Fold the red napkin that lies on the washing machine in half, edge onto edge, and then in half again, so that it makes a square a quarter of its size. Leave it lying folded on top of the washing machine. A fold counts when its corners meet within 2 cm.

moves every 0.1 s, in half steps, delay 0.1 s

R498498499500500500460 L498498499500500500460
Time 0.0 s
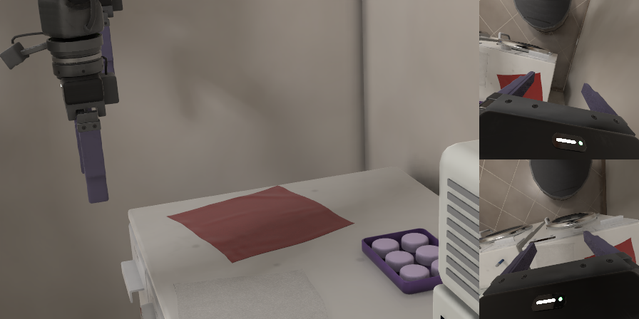C518 R445588501500600500474500597110e384498447 L434572603500600500474500597110e354499576

R508502507500492500460 L504504495500506500460
R523508520500478500460 L513512487500516500460
R539518536500462500500 L525524481500528500500
R553526549501448498460 L536536474500536500500
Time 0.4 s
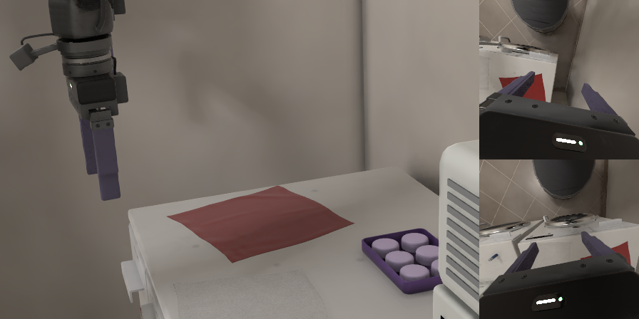C518 R450590506500600500459500591091e389500452 L437575601500600500486500599103e357500575

R562532556501440498460 L539548471501542498460
R563536559501440498460 L538554468501544498460
R561540558501440498460 L537560470501542498460
R560542555501438498460 L537566470503542499460
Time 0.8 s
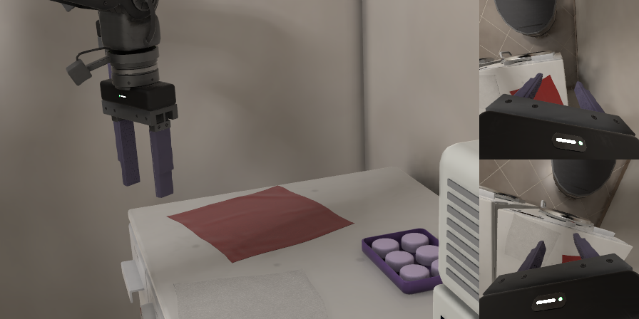C518 R462597517500600500427500568061e400506460 L445586595500600500514500599072e363502574

R558546553501438498500 L535570471502544501460
R557550550501438496500 L534572473500544500468
R551552549501438496500 L533574475501542498500
R547552543501440498500 L528574478501542498500
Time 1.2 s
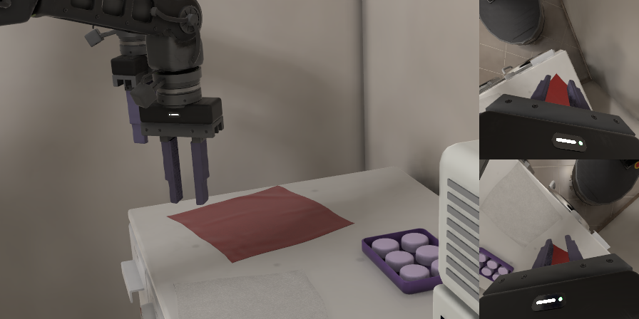C518 R476609530500600500402500521026e415522474 L454604589500600501549499587031e375509572

R541552537501438498500 L524572478501544498500
R536552533503438499500 L523570482501544498500
R529552526503440499500 L517566487501542498500
R523550520501442496500 L513562487501542498500
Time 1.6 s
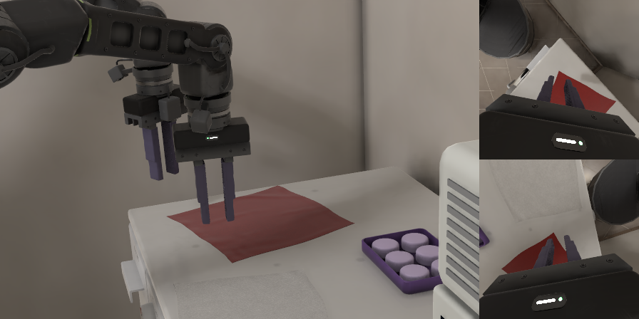C518 R484619537500600500402500481026e421534480 L459618585501600501572499569026e381514573

R513544513501452496500 L507552492500534500500
R506534506501466498500 L503538497500522500500
R501522503501480498500 L501522496501512498500
L499508497
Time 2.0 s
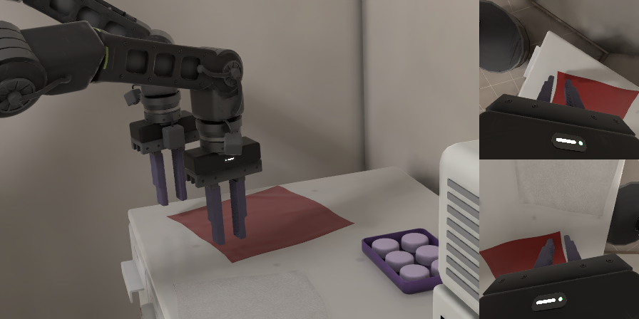C518 R487629539501600501413501451026e424542483 L460629584501600501586499551026e386519574

R499498497
L497498501500500500500
hold
L498498499
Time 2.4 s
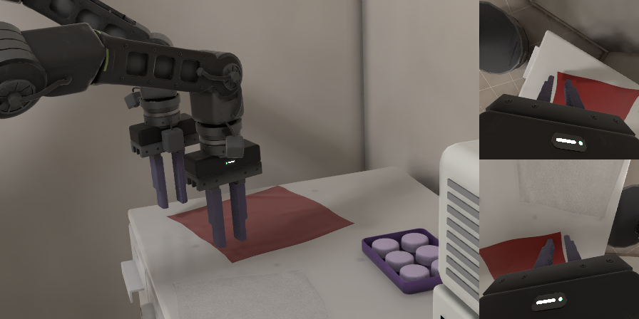C518 R487629539501600501414502449026e424543483 L460629584501600501586498550026e386520574

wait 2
R497498497 L497496497
hold
R496498499 L496496499
R496498499
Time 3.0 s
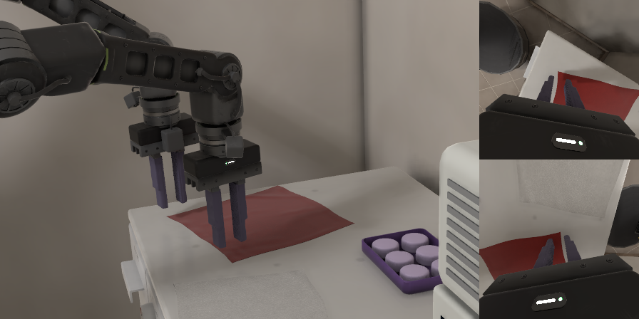C518 R487629539501600501414502450026e424542483 L460629584501600501586498551026e386519574

hold
R498502499 L498502499
R497516501 L499516502
R499530502 L499530504
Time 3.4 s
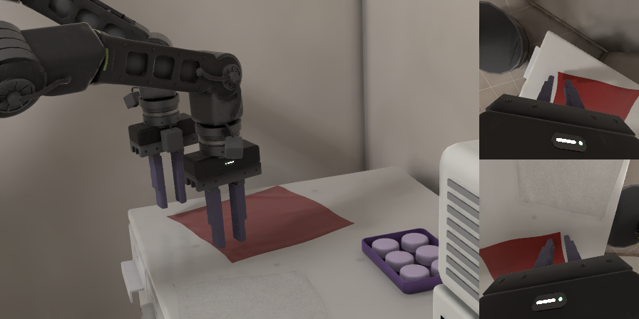C518 R487631539501600501414502450026e424543483 L460630584501600501586498551026e386520574

R499530502 L497532503
R499524502 L497522501
R498518499500498500500 L497510501
R499514497 L498506499
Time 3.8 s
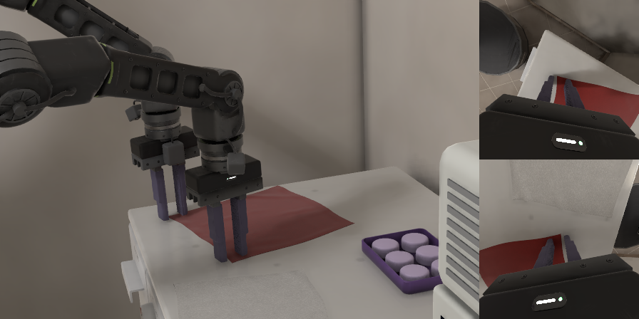C518 R487636540501600501414501449026e425546484 L460636585501600501586499551026e388522575

R499512497 L498504499
R499510497
R497508497 L500502500
L498504499
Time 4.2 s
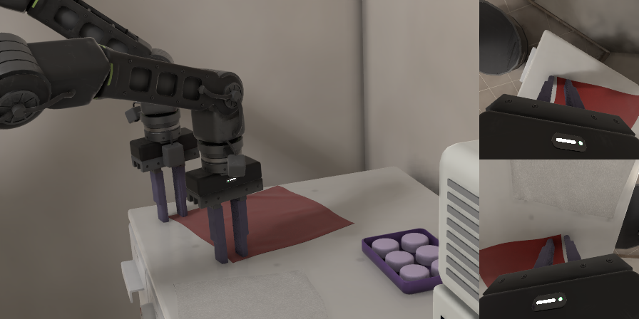C518 R487636540502600501414502449026e425546484 L460636585502600501586498550026e388523575

hold
hold
R496506499
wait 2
R497506497499500502496 L498504499497500501496
hold
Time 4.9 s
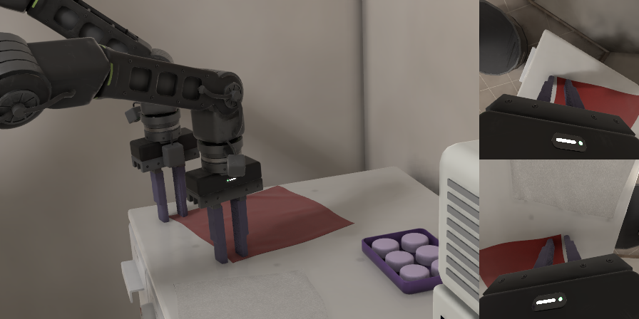C518 R487636540502600501414502449026e425546484 L460636585502600501586498551026e388523575

L498504499500500500500
hold
R496506499499500502496 L497504497500500500496
hold
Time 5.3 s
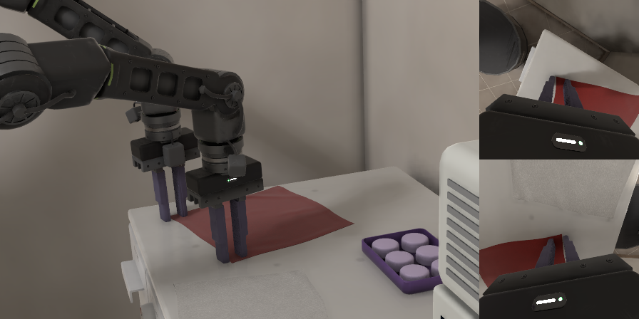C518 R487636540502600501414502449022e425546484 L460636585502600501586498550022e388523575

R494506498499500502496 L494504498499500502496
hold
R495508496499500502496 L496504499499500502496
hold
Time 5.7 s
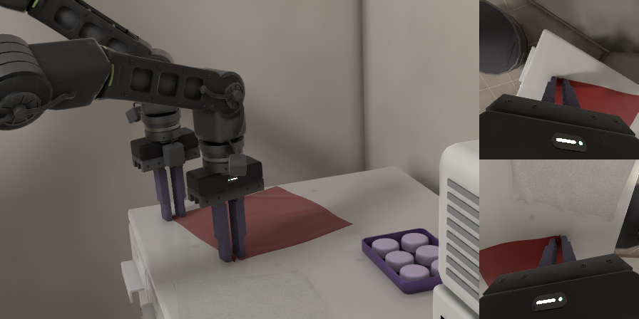C518 R487636540501600501414502449010e425547485 L460636585502600501586498550012e388523575

R495508496500500500497 L496504499499500502497
hold
R495508496499500502497 L494504498500498500497
hold
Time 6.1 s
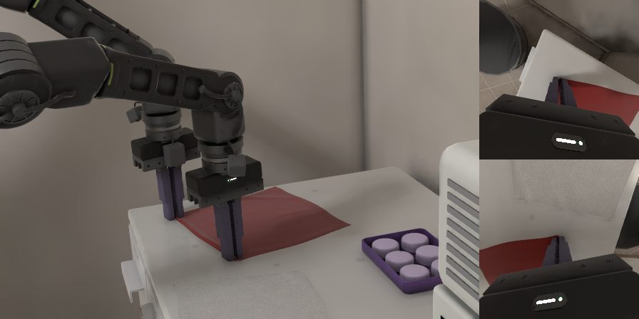C518 R487636540502600501414503449005e425546484 L460636585501600501586498550008e388523575

L496504499
hold
L496504499499500502497
R495508496499500502505
